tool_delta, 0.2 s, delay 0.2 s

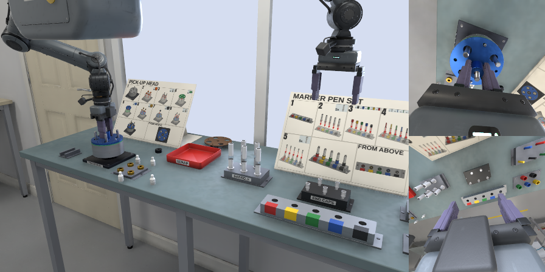R 350 180 843, 0 100 0, 79 0 -62, 94. L -401 387 1196, 0 100 0, 41 0 91, 27. Base. Camera 496, -1 32 95, 100 2 0

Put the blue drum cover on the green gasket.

R500500500 L499501501500500500513 B500500500
